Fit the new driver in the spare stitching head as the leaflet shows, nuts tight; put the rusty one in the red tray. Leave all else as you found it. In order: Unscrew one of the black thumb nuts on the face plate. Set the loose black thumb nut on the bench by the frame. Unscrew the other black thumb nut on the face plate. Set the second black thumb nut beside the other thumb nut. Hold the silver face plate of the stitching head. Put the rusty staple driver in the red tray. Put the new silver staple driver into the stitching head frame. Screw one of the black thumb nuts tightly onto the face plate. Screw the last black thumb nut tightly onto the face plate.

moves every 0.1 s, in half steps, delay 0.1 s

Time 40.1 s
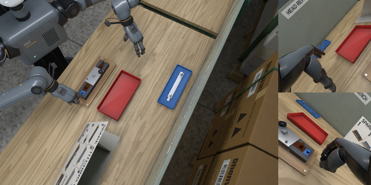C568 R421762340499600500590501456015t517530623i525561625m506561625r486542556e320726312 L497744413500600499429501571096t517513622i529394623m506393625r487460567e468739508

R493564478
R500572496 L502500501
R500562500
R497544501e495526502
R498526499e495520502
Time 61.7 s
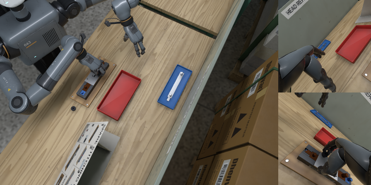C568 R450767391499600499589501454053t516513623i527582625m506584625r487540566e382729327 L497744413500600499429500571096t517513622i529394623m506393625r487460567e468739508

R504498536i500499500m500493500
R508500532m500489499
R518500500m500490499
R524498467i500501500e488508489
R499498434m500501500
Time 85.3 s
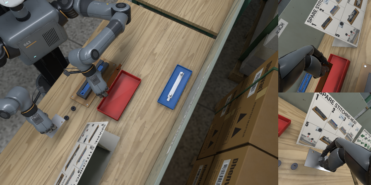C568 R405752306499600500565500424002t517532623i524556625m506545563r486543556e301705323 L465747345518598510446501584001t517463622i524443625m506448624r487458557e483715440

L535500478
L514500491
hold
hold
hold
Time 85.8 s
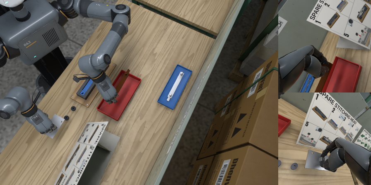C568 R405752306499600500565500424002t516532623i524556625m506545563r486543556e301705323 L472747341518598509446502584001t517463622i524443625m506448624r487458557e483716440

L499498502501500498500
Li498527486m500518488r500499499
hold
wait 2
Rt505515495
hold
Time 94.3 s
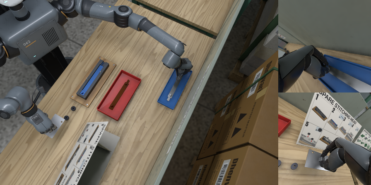C568 R405752306499600500565500424002t517532623i524556625m506545563r486543556e301704323 L570775391501600500411501455003t516465623i524445624m506447624r487459561e485725446

hold
L500500500r500499497
hold
hold
L500490500r500499498
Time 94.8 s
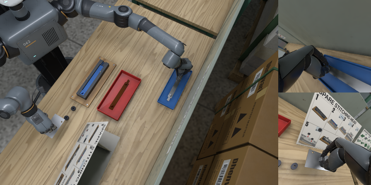C568 R405752306499600500565500424002t517532623i524556625m506545563r486543556e301704323 L570775391501600500411501455003t516465623i524445624m506447624r487458558e485725446

L500474500
L499450502496498500500t505467484i498519491m500516491
L500428504488498496500t506462480i498522489m500518489
L499414506482500495500t506458477i498524488m500520488
L495410509480500496500t507457475i498525487m500521487
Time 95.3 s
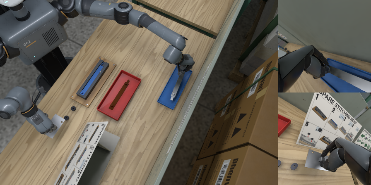C568 R405752306499600500565500424002t517532623i524556625m506545563r486543556e301704323 L571761391503600494411500455003t517465623i524445625m506447624r486457556e486720450

L486424513483508498500
L472454519489522499500
L459482526496532500500
R499498502t505516495 L453494529499534502500
L450498530499536502500
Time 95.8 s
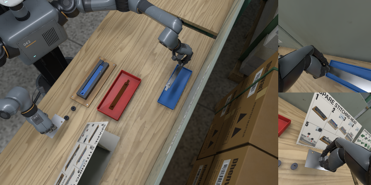C568 R406752306499600500566500424002t517532623i524556625m506545563r486543556e301704323 L562750396502599485404498473003t517465623i524445625m506447624r486457556e485717470

L450498530499536502500
L450496530499536502500
L453496529499536502500
L452498531499536502500
L452498531499536502500
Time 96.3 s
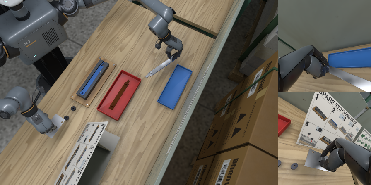C568 R405752306499600500566500424002t517532623i524556625m506545563r486543556e301704323 L550750403498599486400499503003t517465623i524445625m506447624r486457556e481715486

L450498530498536504500
L452498531498536504500
L454498532499536502500
L455496530499536502500
L460498524499530502500
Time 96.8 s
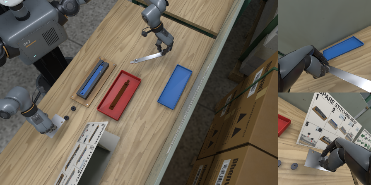C568 R405752306499600500565500424002t517532623i524556625m506545563r486543556e301704323 L535750412493599488408498539003t517465623i524445625m506448624r486457556e468705504

L472498519499522502500
L485498512499514502500
L494498506
hold
hold
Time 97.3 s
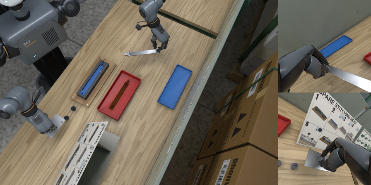C568 R405752306499600500565500424002t517532623i524556625m506545563r486543556e301704323 L531750415492599488413499549003t517465623i524445625m506448624r486457556e464701507

hold
L499498502501500503500
hold
L500498500499500502500
hold
hold
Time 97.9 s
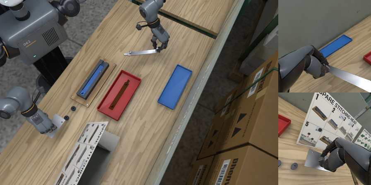C568 R405752306499600500565500424002t517532623i524556625m506545563r486543556e300704323 L531750415491599488413498549003t517465623i524444625m506448624r486457556e464701507

L498516504501504498500
L498536504501508494500
L497554505500512491500
L497560505500512491500
L495562504501508494500t506459475i498528484m500513491
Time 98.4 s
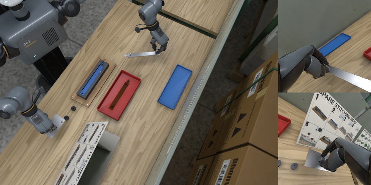C568 R405752306499600500565500424002t517532623i524556625m506545563r486543556e300704323 L531759416495599490416502555000t517462622i524442625m506458619r486457556e463701507

L497552501t507460475i498530486m500509495
L496548498
L498544499
L499536502t506463476i497533484m500509494
L501524503
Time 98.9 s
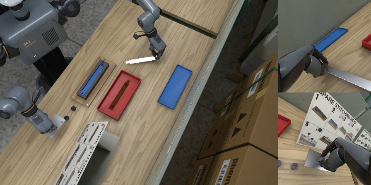C568 R405752306499600500565500424002t517532623i524556625m506545563r486543556e301704323 L530772416497599490418503557000t518457620i525440627m506461617r486457556e465703507

L500514500t506471481i498528486m500504498
hold
L499498502
Rt503515495 Lt507471480m500504497
hold
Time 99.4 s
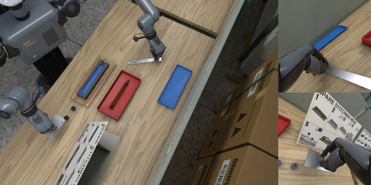C568 R405752306499600500565500424002t517532623i524556625m506545563r486543556e300704323 L530775416497599490418503557000t517448618i524445626m506464616r486457556e466704507

L500498500
hold
L500494500
L500484500
L500474500
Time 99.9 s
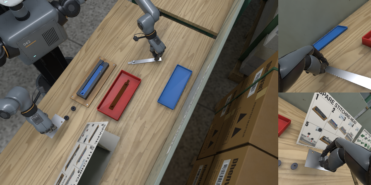C568 R405752306499600500565500424002t517532623i524556625m506545563r486543556e300704323 L530774416497599490418503557000t517448618i524445626m506464616r486457556e465704507

L497472501
L497476501
L499486502
hold
hold
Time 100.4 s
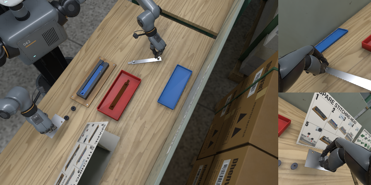C568 R405752306499600500565500424002t517532623i524556625m506545563r486543556e301704323 L530769416497599490418503557000t517448618i524445626m506464616r486457556e464702507

hold
hold
L500478500t506473482i498527486m500503497
L500458500500498500500t504486492i499516492m500494502r500501503
L502450501500490500500t501508502i500498499m500482507r500500506
L501458503502482501500t500522505i501491499m500477508r500500507
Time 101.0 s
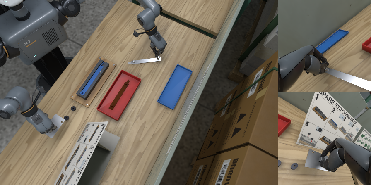C568 R405752306499600500565500424002t517532623i524556625m506545563r486543556e301704323 L530763416497599490417503555000t517448618i524444626m506462616r487458558e463700507

L501474503504474502500r500501506
L502490501504466502500t498518505m500483505r500501504
L502498501502462501500r500501503
L501498503503462499500r500501502
L501496503504464500500t500501500
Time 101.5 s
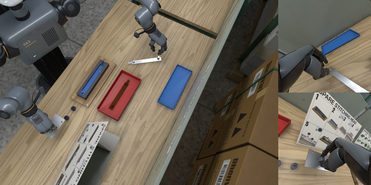C568 R405752306499600500565500424002t517532623i524556625m506545563r486543556e301704323 L531759417499600491404501530018t517470624i525436625m506436624r487459566e465702506

L501496503504464500500
L503500504504464502500
L503500504504462502500
L503500504504462500500
L502498501503464499500
